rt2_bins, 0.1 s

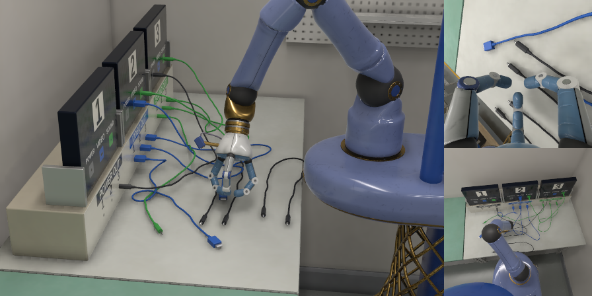R 406 176 850, 6 53 -84, -9 -84 -54, 24, tips 0 -20 133, 17 10 132, -17 10 132. Base. Camera 265 1606 1645, 10 -90 -42, -99 -11 1

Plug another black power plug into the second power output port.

0 128 131 126 128 128 128 212 128 128 128 128 128 128 128 128 128 128 128 128
